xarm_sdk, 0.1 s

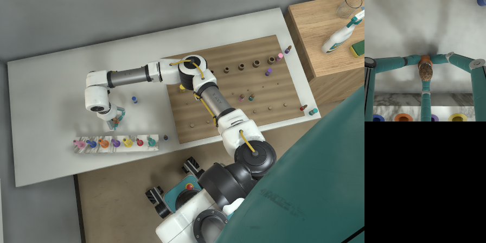R 532 43 16, 0 0 -100, -91 -41 0, 16, tips 0 -15 197, 12 8 198, -11 8 198. Base. Camera 91 1 1212, 20 -16 -97, -62 -79 0
arm.set_servo_cartesian([532.0, 43.2, 16.4, 179.9, 0.2, -66.1])
arm.set_gripper_position(77)
arm.move_thumb(0.0, -14.5, 197.5)
arm.move_index(11.9, 8.0, 198.2)
arm.move_middle(-11.3, 8.3, 198.4)
base.move(0.0, 0.0, 0.0)

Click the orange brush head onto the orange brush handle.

arm.set_servo_cartesian([531.4, 43.6, 25.3, 179.9, 0.2, -66.1])
arm.set_gripper_position(184)
arm.move_thumb(0.0, 15.3, 184.6)
arm.move_index(-26.0, -15.1, 176.2)
arm.move_middle(25.6, -16.7, 176.4)
base.move(0.0, -0.1, 0.0)
